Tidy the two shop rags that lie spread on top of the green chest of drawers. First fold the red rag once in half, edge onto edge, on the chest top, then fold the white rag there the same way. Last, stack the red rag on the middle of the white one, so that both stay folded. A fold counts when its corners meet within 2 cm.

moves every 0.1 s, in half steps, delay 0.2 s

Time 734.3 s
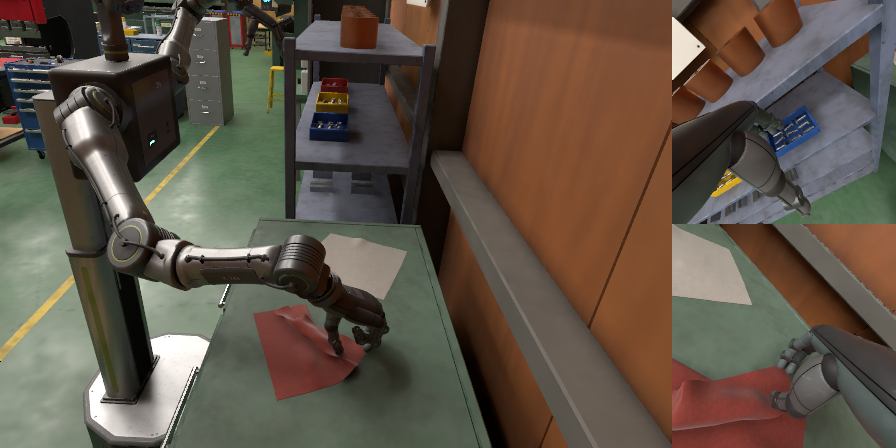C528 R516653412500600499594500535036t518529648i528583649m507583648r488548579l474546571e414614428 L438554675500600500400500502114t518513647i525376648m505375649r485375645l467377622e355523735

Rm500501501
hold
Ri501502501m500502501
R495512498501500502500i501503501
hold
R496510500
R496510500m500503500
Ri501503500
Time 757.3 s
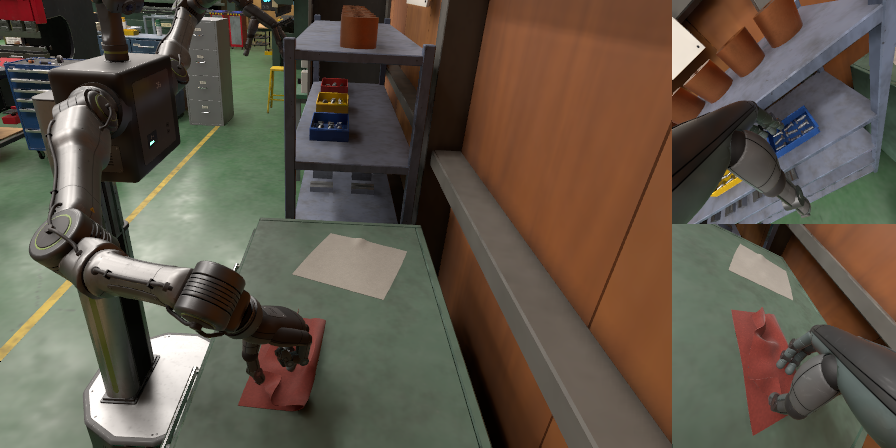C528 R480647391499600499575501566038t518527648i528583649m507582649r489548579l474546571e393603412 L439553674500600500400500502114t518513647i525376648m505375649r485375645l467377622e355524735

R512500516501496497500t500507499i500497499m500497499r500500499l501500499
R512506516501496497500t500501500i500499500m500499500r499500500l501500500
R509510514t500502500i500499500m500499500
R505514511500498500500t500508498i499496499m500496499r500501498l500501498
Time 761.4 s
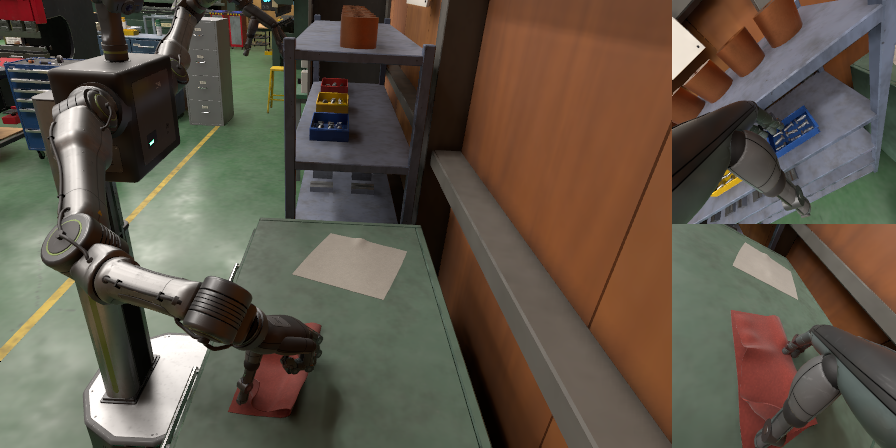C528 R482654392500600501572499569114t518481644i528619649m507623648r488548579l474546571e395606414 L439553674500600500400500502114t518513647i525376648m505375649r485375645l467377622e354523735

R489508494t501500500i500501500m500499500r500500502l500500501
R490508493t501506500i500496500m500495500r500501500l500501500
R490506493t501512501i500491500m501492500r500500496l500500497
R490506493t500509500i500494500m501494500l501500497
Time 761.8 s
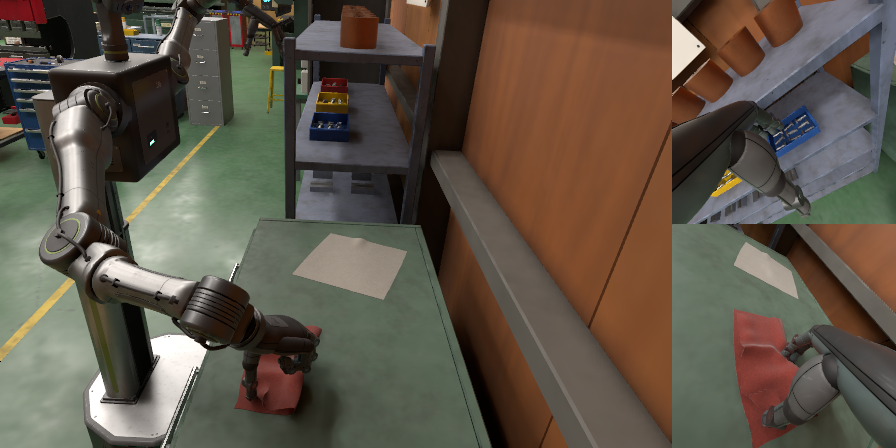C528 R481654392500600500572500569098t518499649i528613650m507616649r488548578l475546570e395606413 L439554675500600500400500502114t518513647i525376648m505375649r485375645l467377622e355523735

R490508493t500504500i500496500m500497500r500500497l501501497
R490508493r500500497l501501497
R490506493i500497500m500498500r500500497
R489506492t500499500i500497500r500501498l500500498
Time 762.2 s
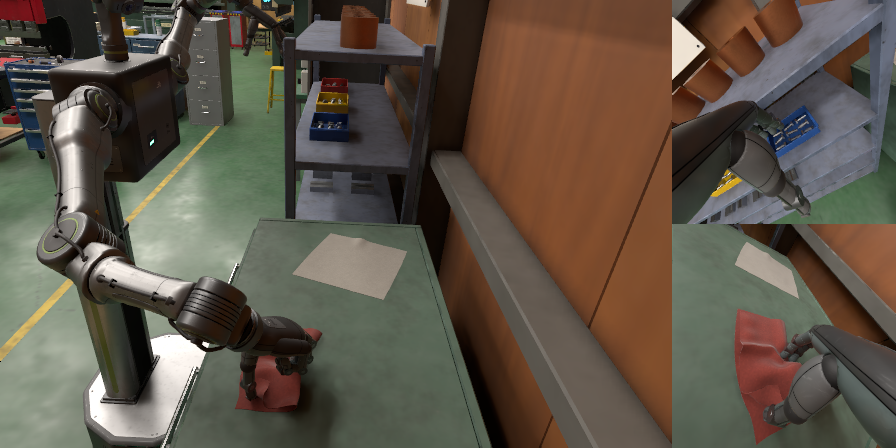C528 R480653391500600500572500569085t518506649i528608649m507610649r488548574l475547567e394605413 L439554675500600500400500502114t518513647i525376648m505375649r485375645l467377622e354523735

R489506492l499500500
R489506492r500501501l500500502
R490506493t500498499r500500503
R491506495l501499502
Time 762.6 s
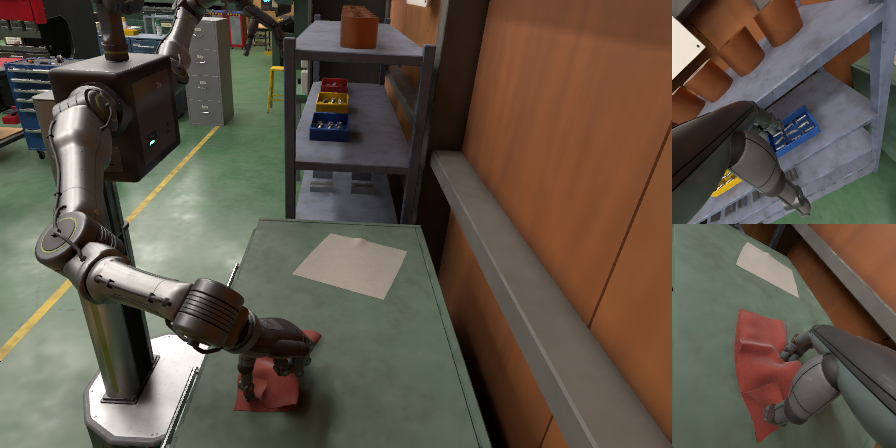C528 R479653390500600500572500569083t518507649i528606649m507609649r488548572l474548565e394605413 L439554675500600500400500502114t518513647i525376648m505375649r485375645l467377622e354523735

Rr500500502l501499502
Ri500497500m500499500r500500502
Rt500501500m500498500
Rl500500501
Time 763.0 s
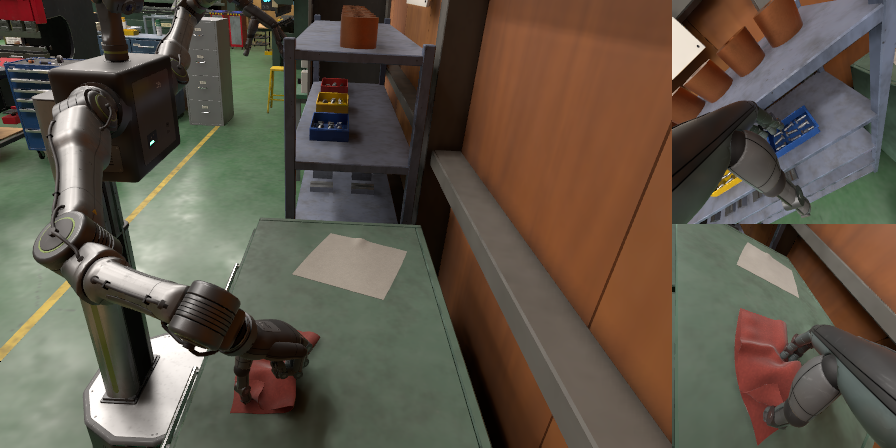C528 R478654389500600500572500569084t518505648i528606649m507609649r489548574l475547567e393605413 L439554674500600500400500502114t518513647i525376648m505375649r485375645l467377622e354523735

Ri500497500
Rr500500501
R498492501t500507501i499495501m500496500
R498480501t501515500i499491500m500492499r500500498l500501498
R499458503t501524499i499487500m500488499r500500497l501501497
R502436508498502501500t501523497i499487499m500487499r499500497
R508424516498508501500t501520496i500486498m500486498r499500497l501501497
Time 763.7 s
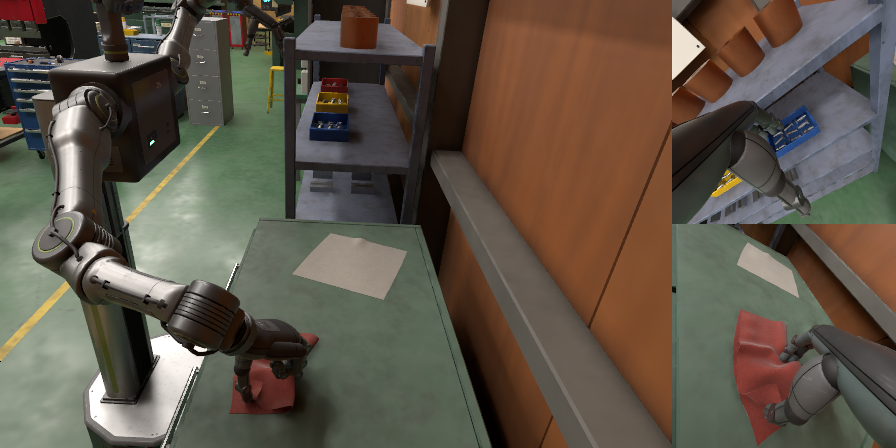C528 R478653389499600500572500569071t518512648i528600649m507603649r489548576l475547569e393605412 L439554674500600500400500502114t518513647i525376648m505375649r485375645l467377622e354523735

R516430530500516500500t501516496i500486498m500487498r500500497
R521448536500522500500t501512497i500488498m500489498r500501497l500500497
R520466533501520497500t499488504i501504502m500503503r500500507l500498506
Rt498485505i501505502m500503503
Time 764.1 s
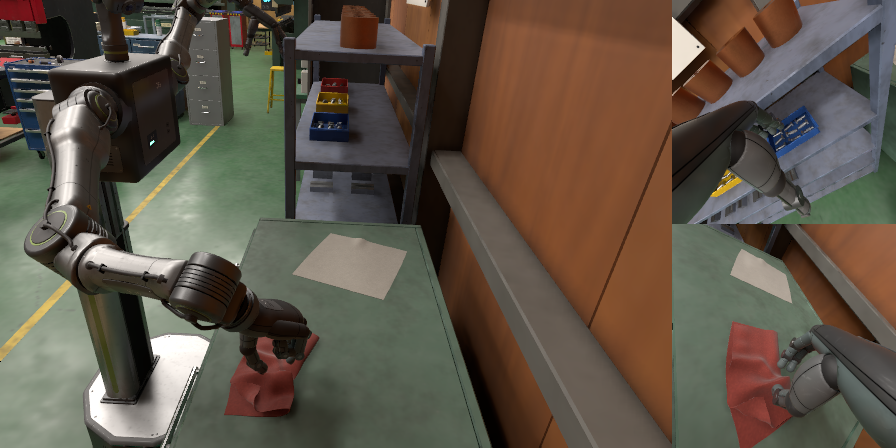C528 R480642391499600499575501566027t519540644i527582647m507586647r488548572l475548565e392600411 L439553674500600500400500502114t518513647i525376648m505375649r485375645l467377622e355523735

Rt499488503m500504502
Rt499496500m500497500r500500502
R496498502500500500500t500499500
hold
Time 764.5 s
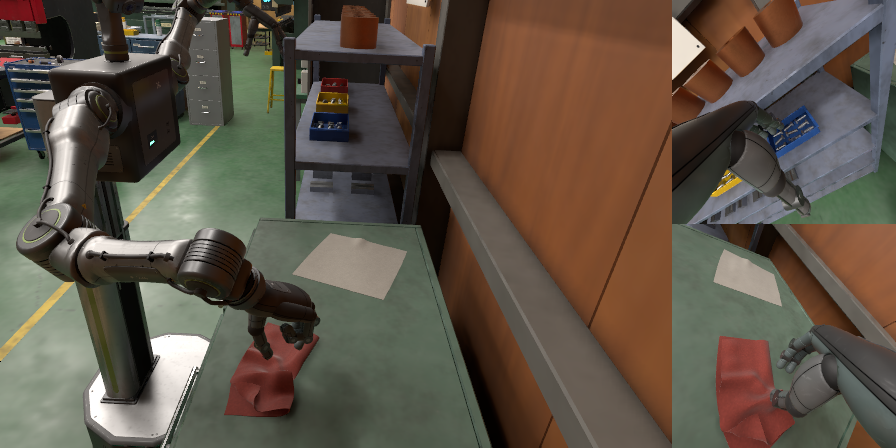C528 R483638394500600500580501559037t518530648i528583649m507586649r488548578l475546570e389600410 L439553674500600500400500502114t518513647i525376648m505375649r485375645l467377622e355524735

hold
R491502495500494500500
R485508487500490500500
R482510480500484500500
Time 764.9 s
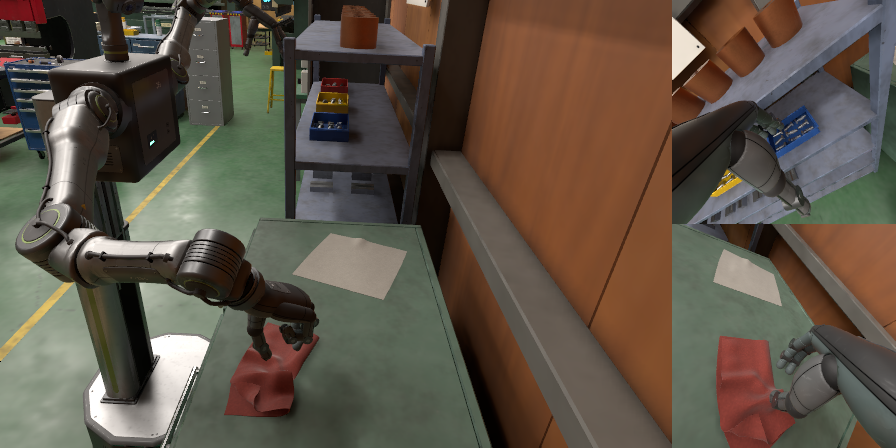C528 R483638394499600500581501559037t518529648i528583649m507583649r488548579l475546571e389600410 L439553674500600500400500502114t518513647i525376648m505375649r485375645l467377622e354523735

R483508482500482500500
R495496498500494500500
R508482516500510500500
R516474530500520500500
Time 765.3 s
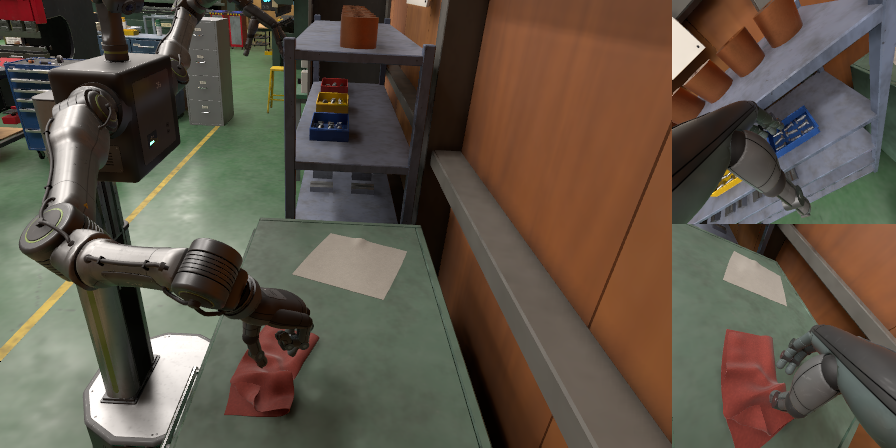C528 R480640391500600500576500565037t518529648i528583649m507583649r488548579l475546571e391600410 L439553674500600500400500502114t518513647i525376648m505375649r485375645l467377622e354523735

R517472532499520498500
R515478526499516498500
R509484518
R505490511502506499500
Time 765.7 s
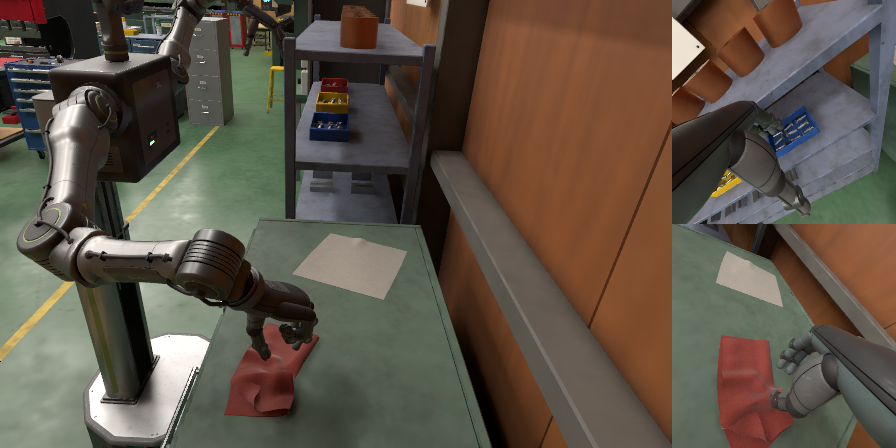C528 R483637395500600500580501560037t518529648i528583649m507583649r488548579l475546571e390599410 L439553674500600500400500502114t518513647i525376648m505375649r485375645l467377622e354523735

hold
hold
hold
hold
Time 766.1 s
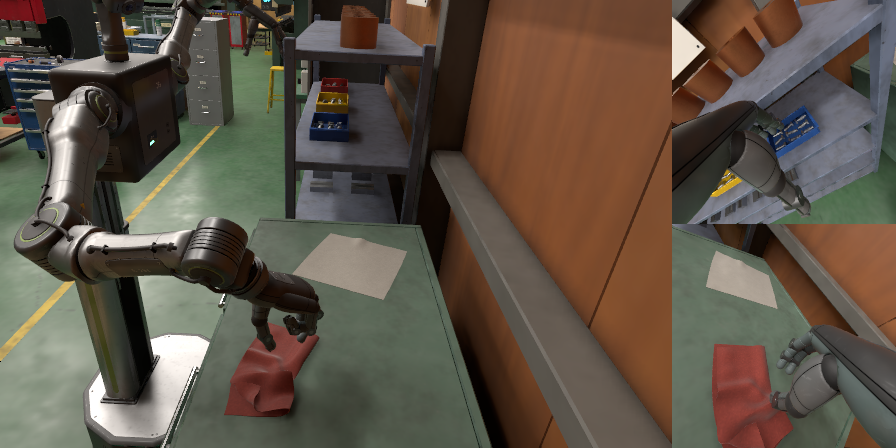C528 R484636397500600500583500556037t518529648i528583649m507583649r488548579l475546571e389599409 L439553674500600500400500502114t518513647i525376648m505375649r485375645l467377622e354523735

R488506493498494501500t500503500i500497500m500497500
R478516482496490502500t500507500i500494500m500494500
R465530468495482504500t500509500i500491500m500491500
R456540459494476507500t500501500i500499500m501500500
R456544459494476507500t500506498i499497499m500497499r500500499l500500499
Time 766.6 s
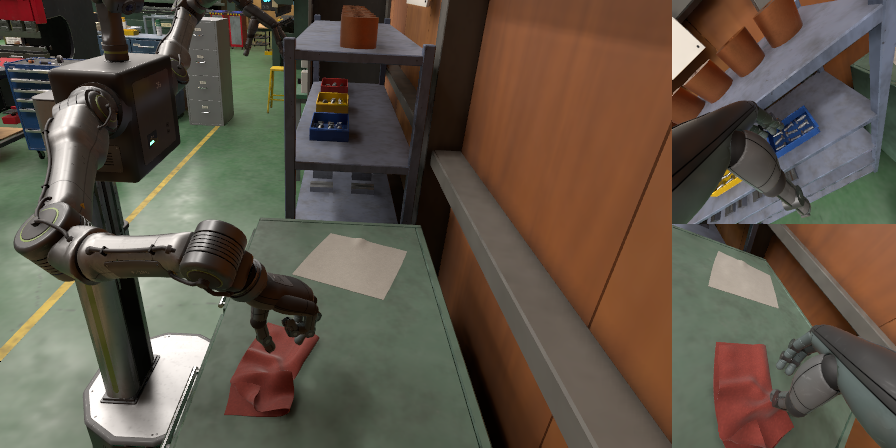C528 R483637396500600500582501558031t518532648i528580649m507580649r488548579l475546571e389599409 L439553674500600500400500502114t518513647i525376648m505375649r485375645l467377622e355523735

R462544467494478505500t500499500i500499500m500499500r499500500l500500501
R473544480495486504500t500503500i500497500m500496500r499500500
R481544489t500501501i500497501m500496501r500500501l501500501
R489534496t500501500i500499500m500499500r501500500
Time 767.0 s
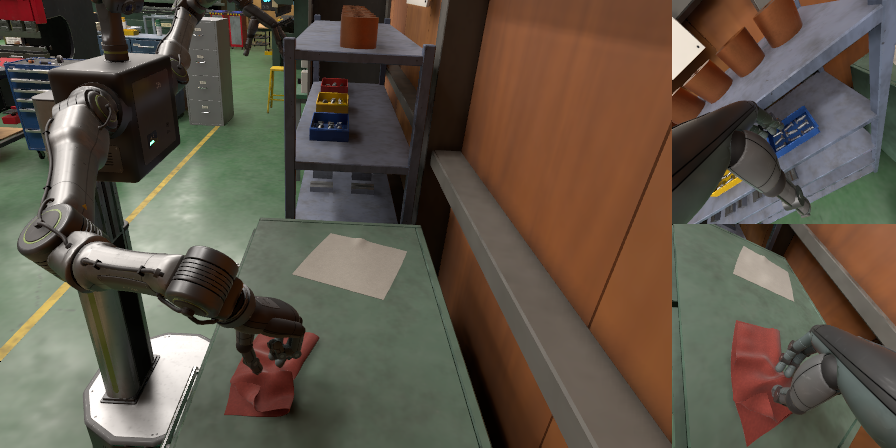C528 R476644389497600497573505568020t518538647i528575649m507575648r488548578l474546570e390600410 L439553674500600500400500502114t518513647i525376648m505375649r485375645l467377622e355523735

R495524498t501508498i499496499m500496499r500500498l501500498
R498512501t500501500i500498500m500499500r500500499l500500499
Rt500502500i500499500m500499500
Rt500509497i500496498m500495498r500500498l500501498
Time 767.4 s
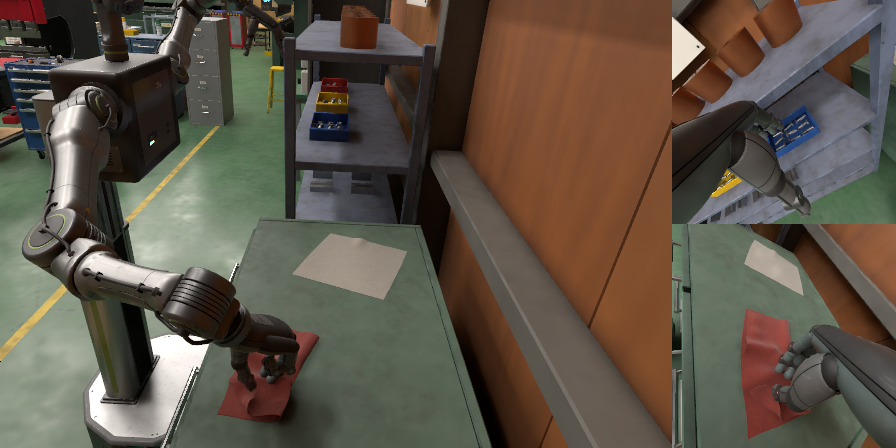C528 R474651387495600495571506570015t518540647i528573649m508572649r488548578l475546571e390603411 L439553674500600500400500502114t518513647i525376648m505375649r485375645l467377622e354523735

Rt499499500i501500500m500501500r500500501l500500501
Rt500501500i500499500m500499500r500500501l500500501
Rt501505499i499497500m500497499r500501498l501500498
Rt501511497i499494499m499494498r500500496
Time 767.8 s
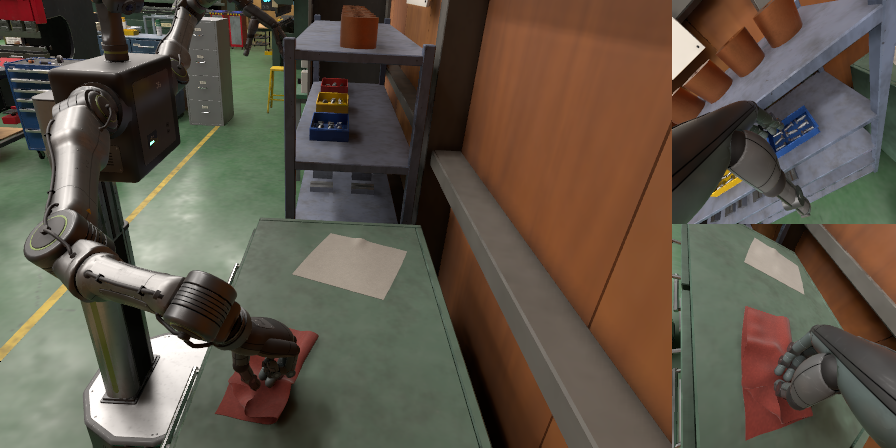C528 R475652387495600495571507570008t518544646i528570648m508570648r488548578l474546570e391603411 L439553674500600500400500502114t518513647i525376648m505375649r485375645l467377622e354523735

Rt500495502i501503501m500503501r500500501l500500501
R496500502t499490503l500500502
R496502502l500500502
R496504502l500500501
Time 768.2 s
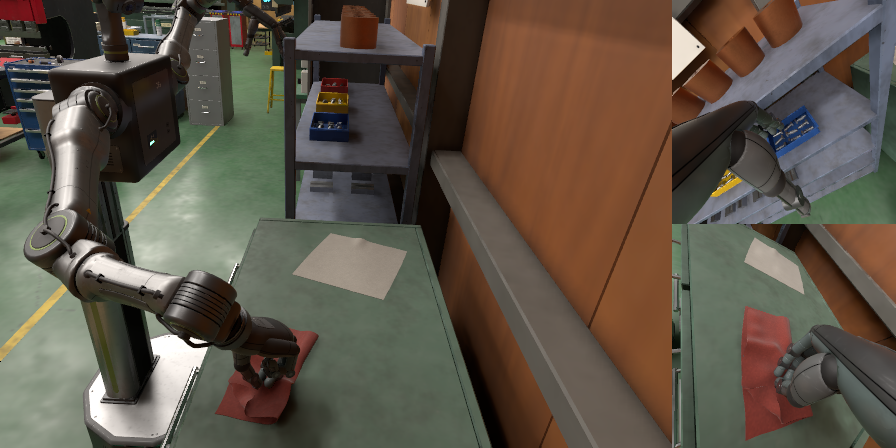C528 R475652387495600495571507570004t518546647i528569649m507568648r488548577l475546569e391603411 L439553674500600500400500502114t518513647i525376648m505375649r485375645l467377622e354523735

R497504504
R497504504
hold
R496500502l501500500
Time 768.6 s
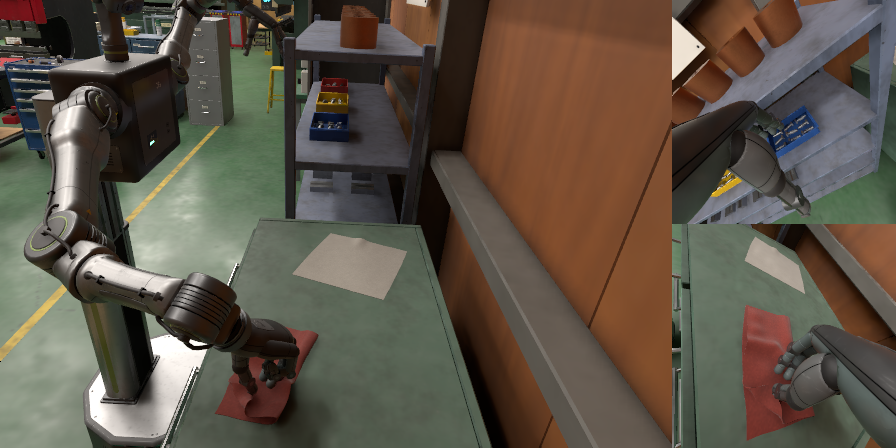C528 R474653387495600495571507570014t518540648i529572649m508571649r488548578l474546571e391604411 L439553674500600500400500502114t518513647i525376648m505375649r485375645l467377622e354523735

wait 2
R496500500t500496500i499504500m500504500
R495500498t500493500i499508500m500507500
R494500496t500490500i499513500m500510500
R494502496t500489500i500517500m500511500
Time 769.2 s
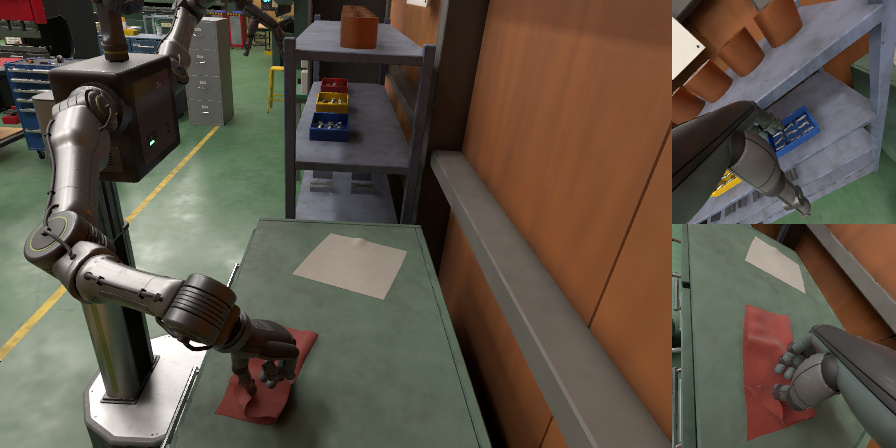C528 R474653387495600495571507570017t518538648i528573649m508573649r488548578l475547571e391604411 L439553674500600500400500502114t518513647i525376648m505375649r485375645l467377622e354523735

R491502495t500489500i500519500m500514501
R491502495t500489500i500520499m500516500
R491502495t500489500i500520499m500518500
R492502497500500500500t500489500i500518499m500518500
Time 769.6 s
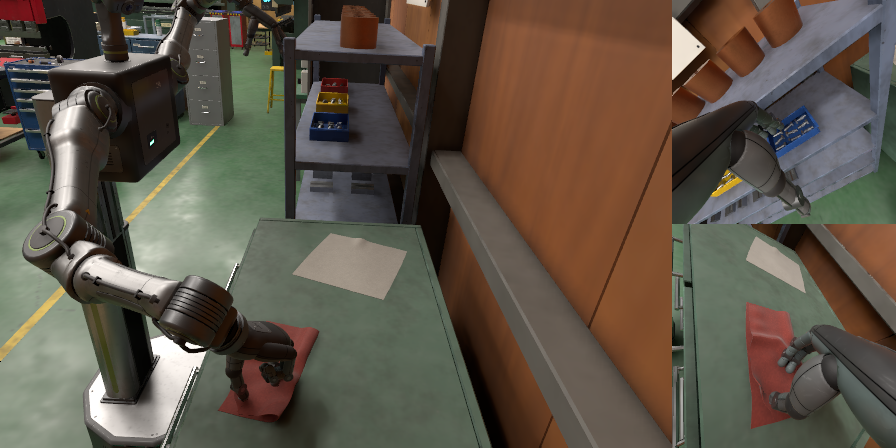C528 R473653386496600495571506570046t518525648i527591648m508588649r488548578l475547571e390604411 L439553674500600500400500502114t518513647i525376648m505375649r485375645l467377622e355523735

R492502497t500489500i500516499m500518499
R492502497t500489500i500513499m499517499
R491502495500500500500t500493500i501500501m499513500
R491502495i501491502m500507501
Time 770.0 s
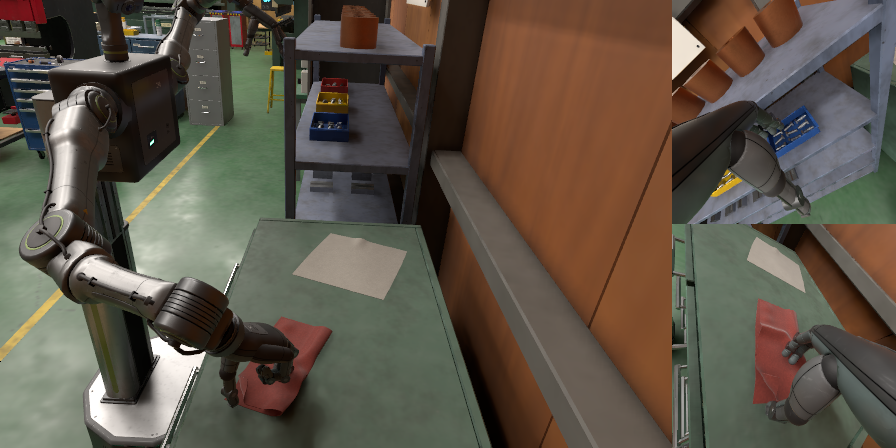C528 R472653385496600496571506570082t518511648i527614647m507608647r488548578l475547571e389603411 L439554674500600500400500502114t518513647i525376648m505375649r485375645l467377622e355523735

R491502495i501489502m500501502
R491504495i500492501m501498502
R491504495i500494501m500496502
R490504493m500494501
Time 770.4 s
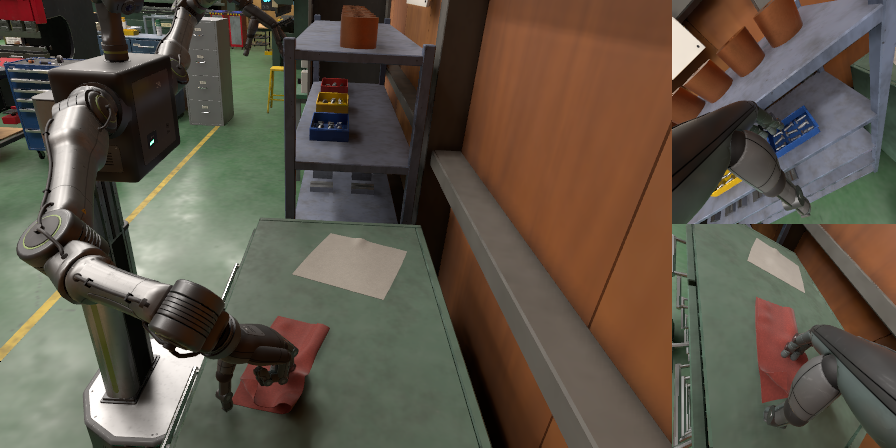C528 R472653384497600496571505570089t518506648i528609649m507616648r488548578l475547571e389603410 L439554674500600500400500502114t518513647i525376648m505375649r485375645l467377622e354523735

R490504493i500497500m500492501
R489504492m500492501
R490504493m500493501
R490502493m500494501
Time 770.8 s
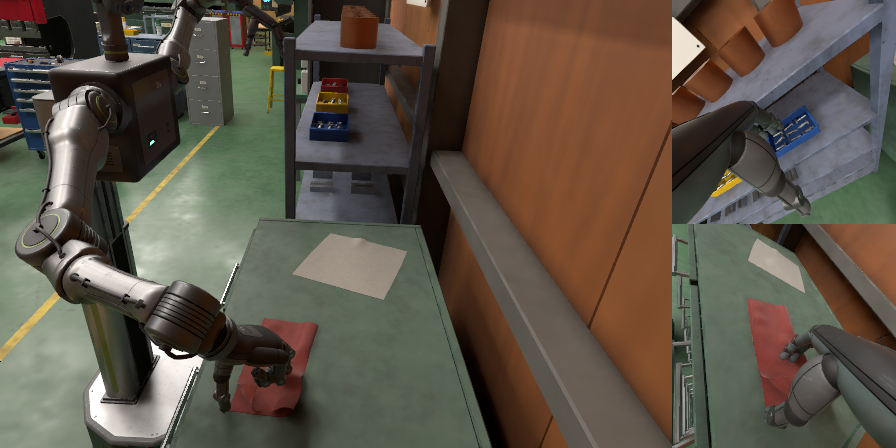C528 R471653383497600496571505570084t518506648i528604649m507611649r488548578l475547571e388603410 L439554674500600500400500502114t518513647i525376648m505375649r485375645l467377622e354523735

R489504494i500502500m500495501
R489504494
R490504493500500500500m500497500
R490502493
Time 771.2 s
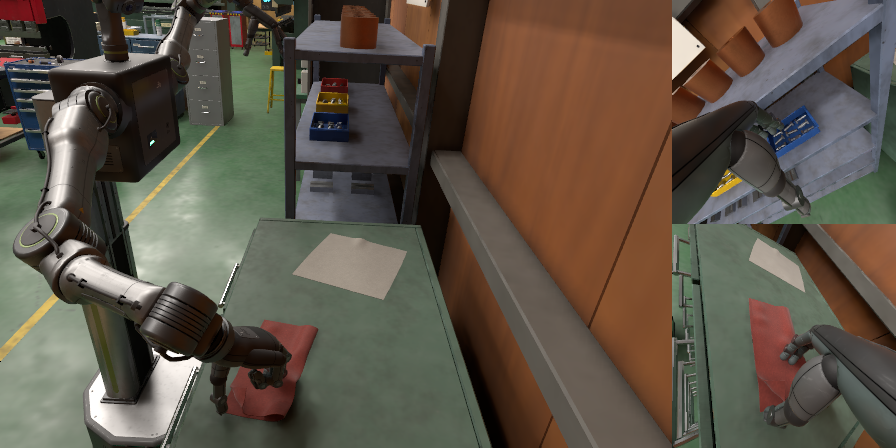C528 R470653382497600496571505570081t518506648i528604649m507605649r488548578l475547571e388602410 L439554674500600500400500502114t518513647i525376648m505375649r485375645l467377622e354523735

R491502495
Rm500499500
R496502500m500500501
hold
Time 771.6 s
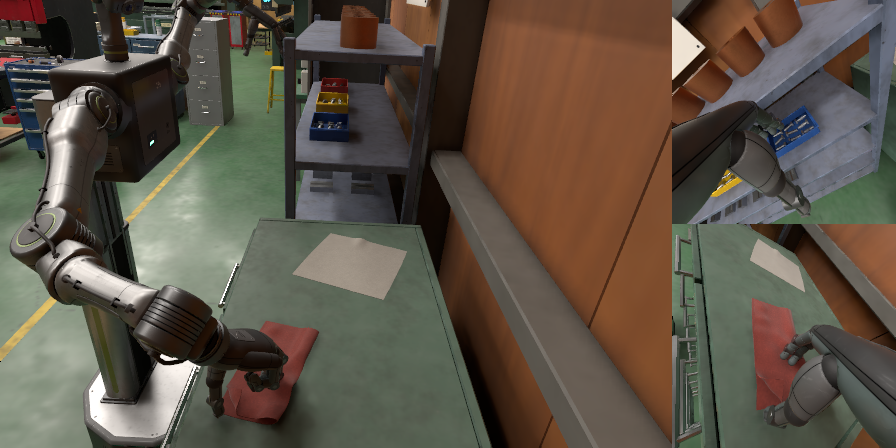C528 R469653381498600497571504570080t518506648i528605649m507603649r488548578l475547571e387602409 L439554674500600500400500502114t518513647i525376648m505375649r485375645l467377622e354523735

Rm500501500
hold
Rm501501500
Rm501502501
R498496501500500500500t500501500i500498500m500498500
R498492501t500505500i500494500m500495500
R497488504499500503500t500508500i500491500m500491500
R497480504t500510500i500490500m500490500
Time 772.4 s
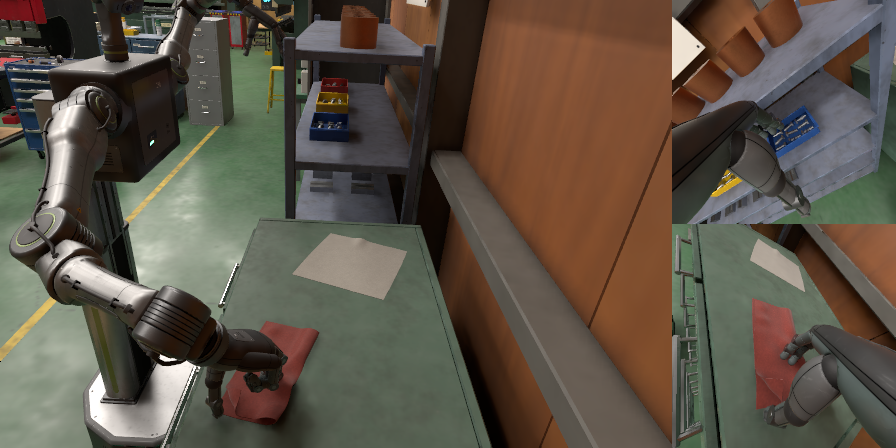C528 R468653381498600497571504570080t518507648i528604649m508604649r488548578l475547571e387602409 L439554674500600500400500502114t518513647i525376648m505375649r485375645l467377622e355523735

R497476504t500511500i500489500m500489500
R497474504t500510500i500489500m500489500
R499474503t500510500i500489500m500489500
R499474503t500510500i500489500m500489500
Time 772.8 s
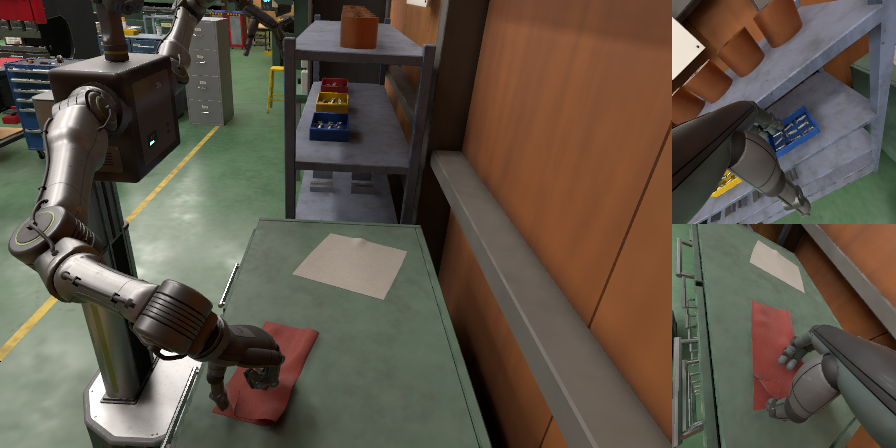C528 R468650381496600496571505570054t518519648i528591649m508590649r488548578l475547571e387601409 L439553674500600500400500502114t518513647i525376648m505375649r485375645l467377622e354523735

R500476504t500510500i500489500m500489500
R501478506t500510500i500489500m500493500
R504478509t500510500i500495500m500495500
R507482514t500504500i500497500m500496500
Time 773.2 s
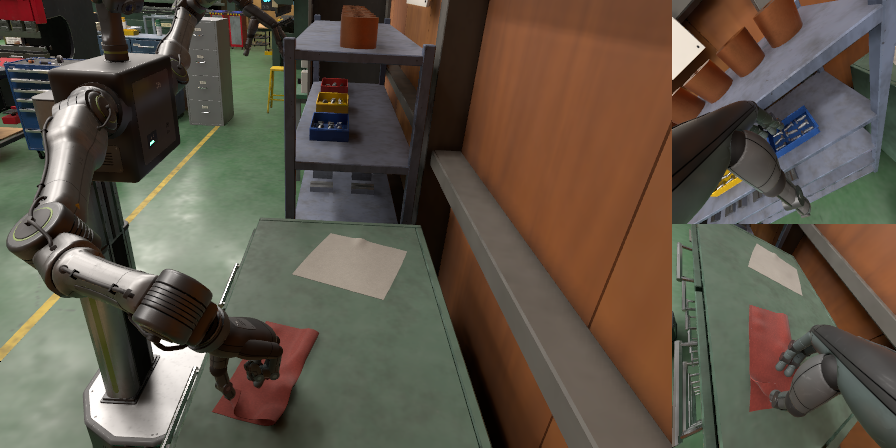C528 R469647381496600496571505570028t518531648i528577649m508576649r488548578l475547571e387599409 L439553674500600500400500502114t518513647i525376648m505375649r485375645l467377622e354523735

R510486517498502501500t500504500i500499500
R511490519t500505498i500496499m500497499
R513494518497504504500t500502500i500499500m500499500
R513498518m500501500
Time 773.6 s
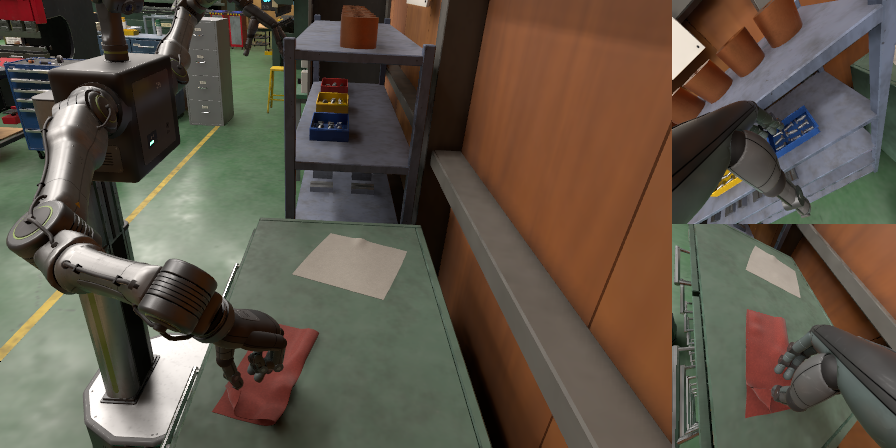C528 R470644383496600496571506570016t518538648i528572649m508572649r488548578l475547571e387598408 L439553674500600500400500502114t518513647i525376648m505375649r485375645l467377622e354523735

R513502518499502503500
R510504517499502503500m500501500
R509506515
R507512514498502501500
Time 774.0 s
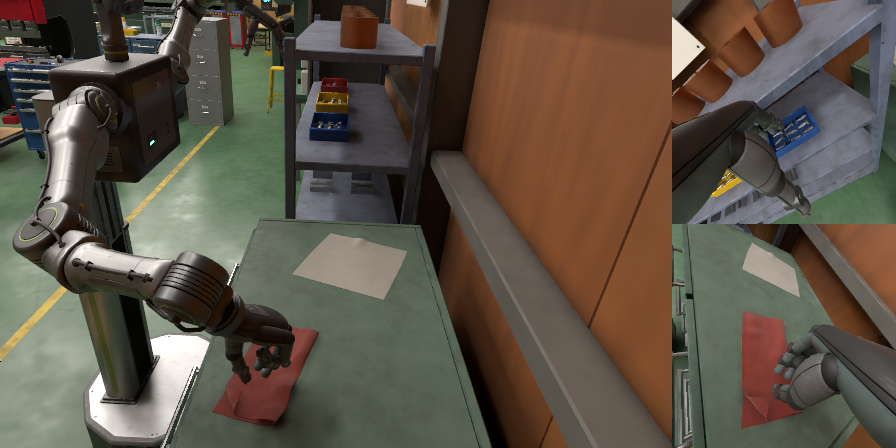C528 R473644385494600495572508569014t518540648i528571649m508572649r488548578l475547571e389599409 L439553674500600500400500502114t518513647i525376648m505375649r485375645l467377622e354523735

R505516511
R502518508
R500518504
R497518504
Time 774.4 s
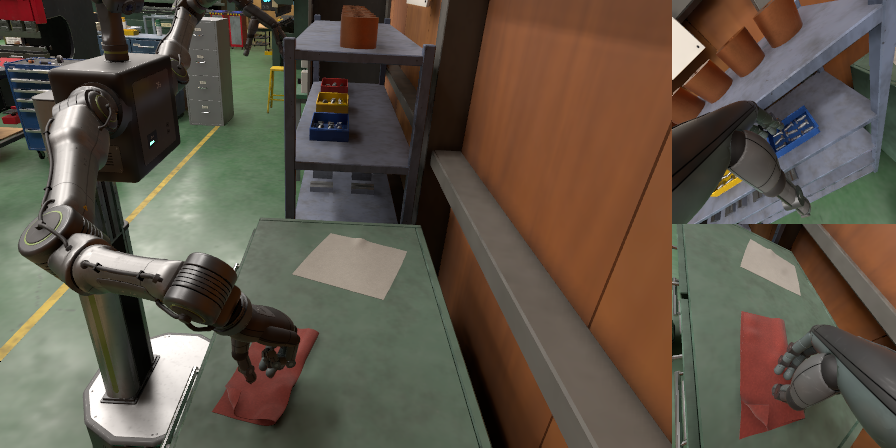C528 R474647387493600494573509568014t518539648i528571649m508572649r488548578l475547571e390601410 L439553674500600500400500502114t518513647i525376648m505375649r485375645l467377622e354523735

R497518504
R497518504
R497518504
hold
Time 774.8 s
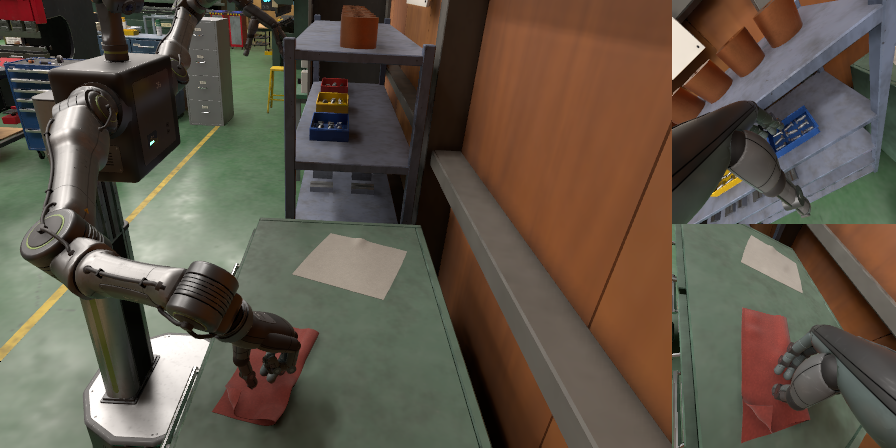C528 R475650388493600494573509568014t518539648i528571649m508572649r488548578l475547571e390603411 L439553674500600500400500502114t518513647i525376648m505375649r485375645l467377622e355523735

R498506501
R498500501
hold
hold
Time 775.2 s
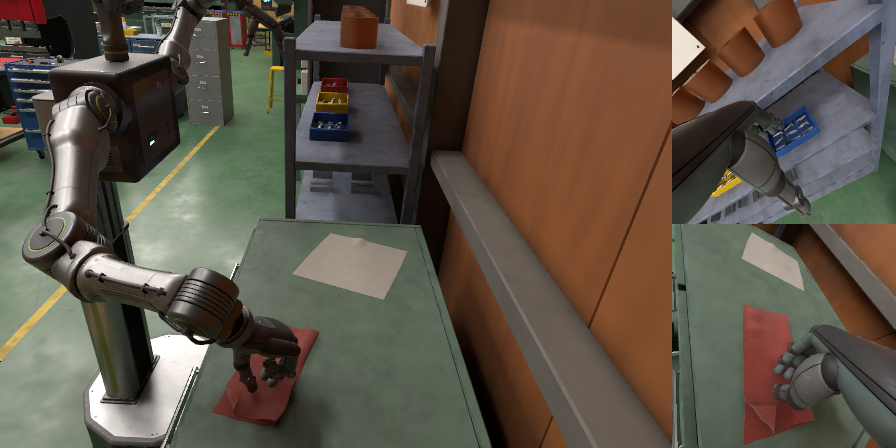C528 R475653388493600494573509568014t518539648i528571649m508572649r488548578l475547571e390604411 L439553674500600500400500502114t518513647i525376648m505375649r485375645l467377622e354523735

hold
R496500502
R496502502
R496504502
R496504502
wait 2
Ri500501500
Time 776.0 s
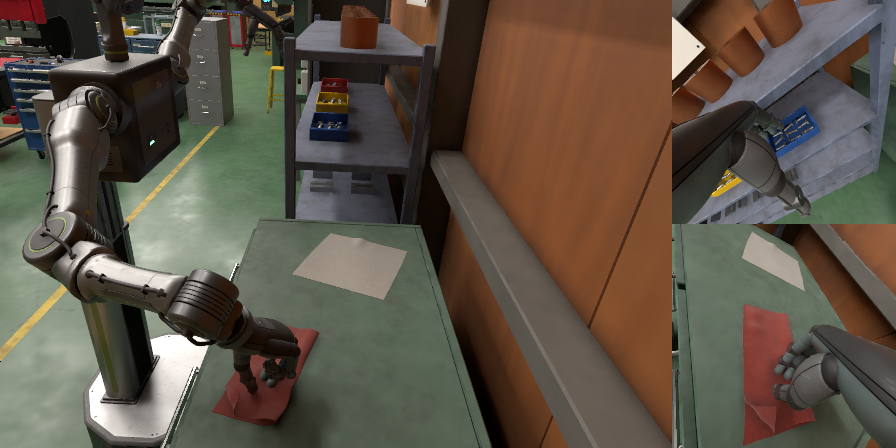C528 R475653388494600494573509568014t518539648i528571649m508572649r488548578l475547571e390604411 L439553674500600500400500502114t518513647i525376648m505375649r485375645l467377622e354523735

Ri501502500
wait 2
R496504500t500497500i500506501m500504501
R495502498t500493500i500511501m500509501
R492502497t500490500i500516501m499513501
R491504495t500489500i500519501m499517500
R491504495t500489500i500520500m499518500
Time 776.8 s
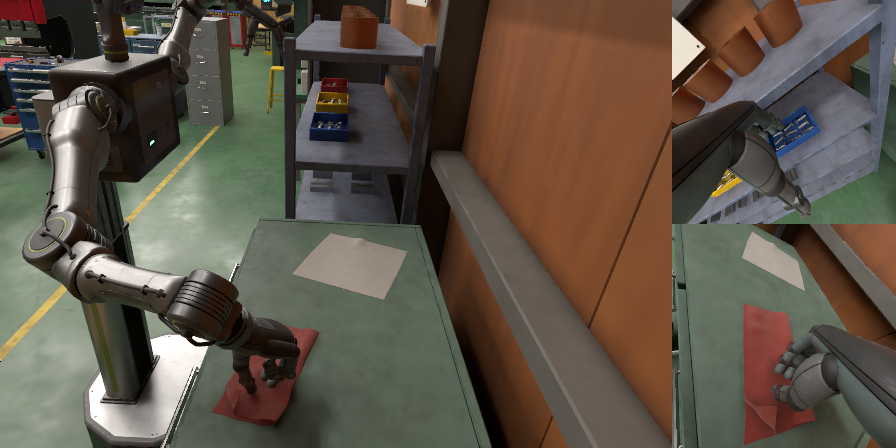C528 R474653388494600494573509568020t518537648i528574648m508574649r488548578l475547571e390604411 L439554674500600500400500502114t518513647i525376648m505375649r485375645l467377622e355523735

R491504495502500499500t500489500i500521499m500519499
R491504495t500489500i500521499m500518499
R491504495t500489500i499519499m500517499
R491504495t500489500i500516499m500515499
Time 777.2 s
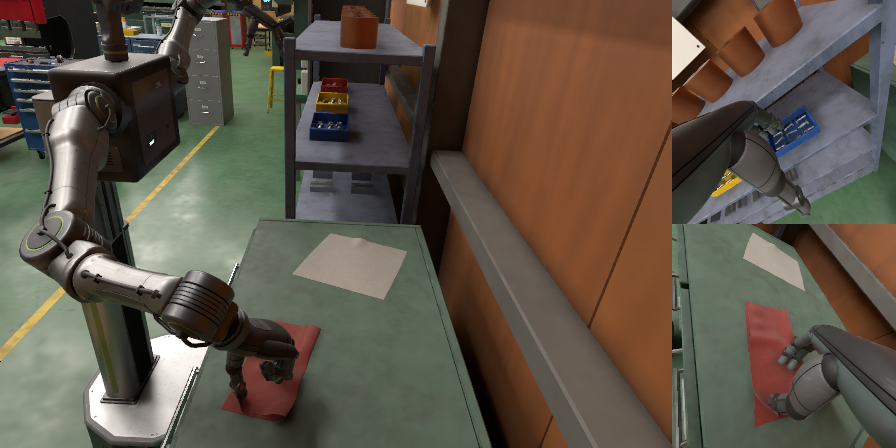C528 R473653387494600495573508568055t518523648i528595648m507595648r488548578l475547571e389604411 L438554674500600500400500502114t518513647i525376648m505375649r485375645l467377622e355524735

R491502495i500509499
R491502495i501502500m501504501
R491502495i501497501m501499502
R491502495i501493501m501496502
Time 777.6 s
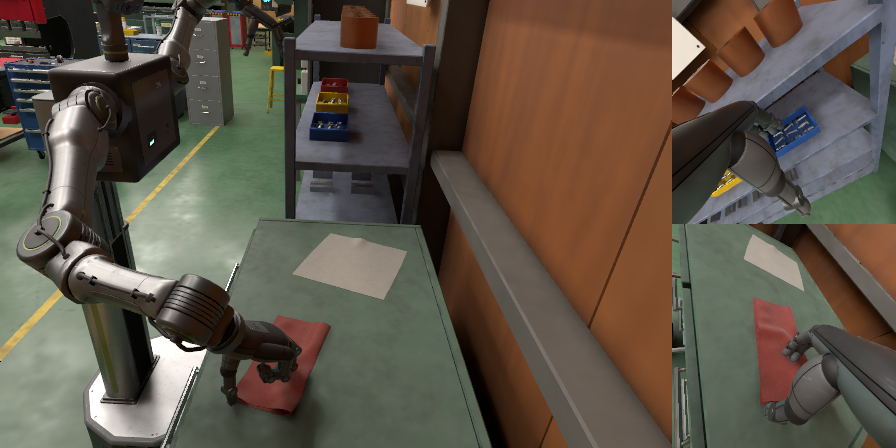C528 R472653386495600495573507568087t518510648i527616647m507613646r488548578l475547571e388604410 L439553674500600500400500502114t518513647i525376648m505375649r485375645l467377622e355523735

R489504496i500489502m501493502
R489504494i500491501m500491502
R488502493501500502500i500494501m500491502
R488504493i500496500m500493501
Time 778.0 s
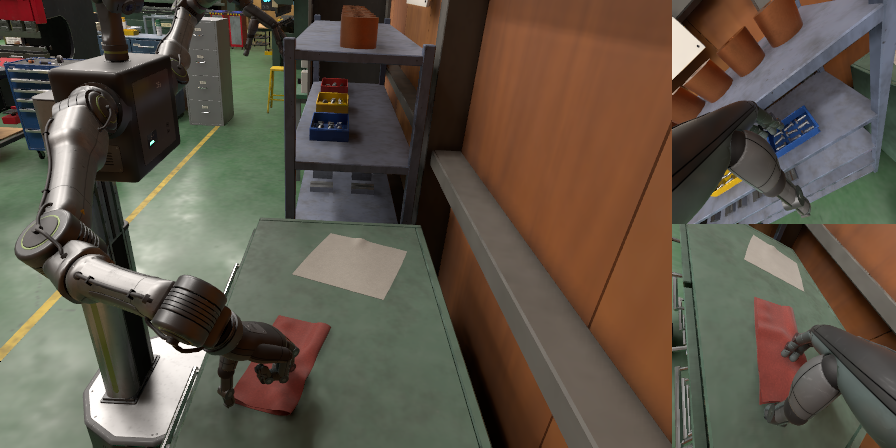C528 R472653385495600496573506568084t518508648i528609648m508612648r488548578l475547571e388603410 L439554674500600500400500502114t518513647i525376648m505375649r485375645l467377622e354523735

R489504492m500494501
R490504493i500499500
R490502493
R489502494498502501500
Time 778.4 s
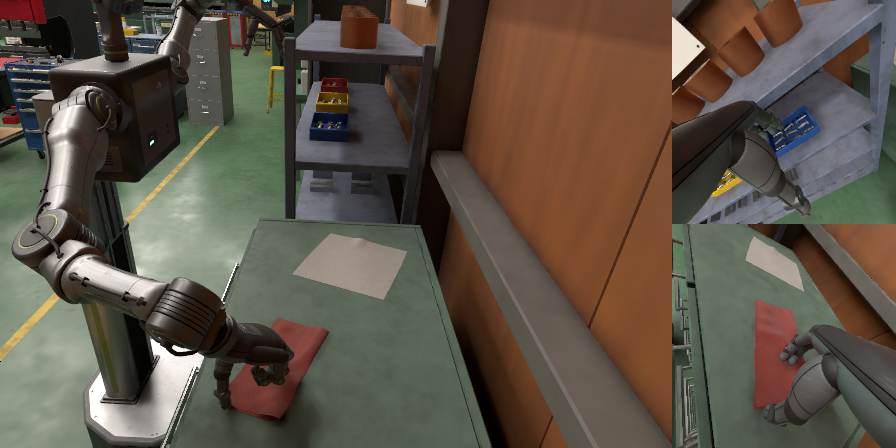C528 R470653384496600496573506568077t518508648i528602649m508603649r488548578l475547571e387603410 L439554674500600500400500502114t518513647i525376648m505375649r485375645l467377622e354523735

R489504494
hold
R492504497m499500500
hold
